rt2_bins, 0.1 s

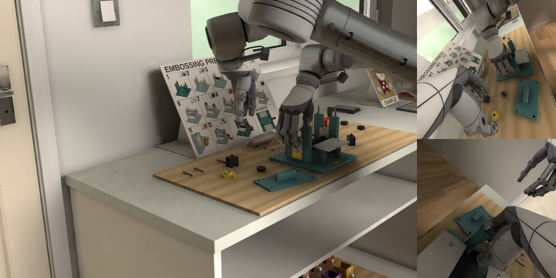R 558 77 846, 0 0 -100, -5 100 0, 33, tips 14 24 134, 25 74 136, 7 74 136, -11 74 131. L 569 280 956, 0 0 -100, -49 87 0, 62, tips 12 -12 134, 25 -90 136, 7 -90 135, -12 -90 131. Base. Camera -283 1229 1281, 69 -67 -29, -70 -71 -3

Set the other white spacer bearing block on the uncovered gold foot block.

0 129 128 139 127 128 129 171 128 128 128 128 128 128 128 128 128 128 128 128 128 128 128 128 128 128 104 128 128 128 128 128 128 128 128 128 128 128 128 128 128 128
